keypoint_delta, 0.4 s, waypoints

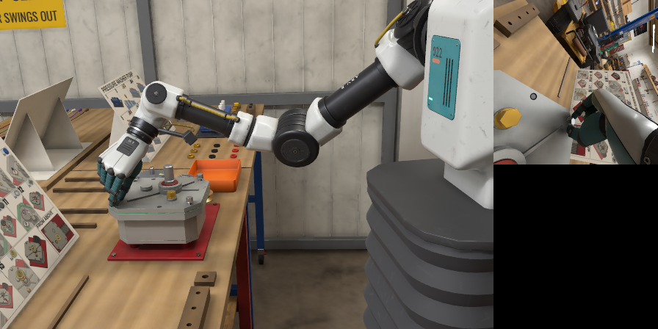R -302 425 1049, -37 92 14, -35 0 -94, 6, tips 16 32 124, 16 61 127, 7 45 63, -10 42 56, -22 42 51. Base. Camera 1442, -1 32 95, 100 4 0

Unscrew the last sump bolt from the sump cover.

R468493489582512508543512529t499496500i499505499m500499507r500499506l501498506 B500500500
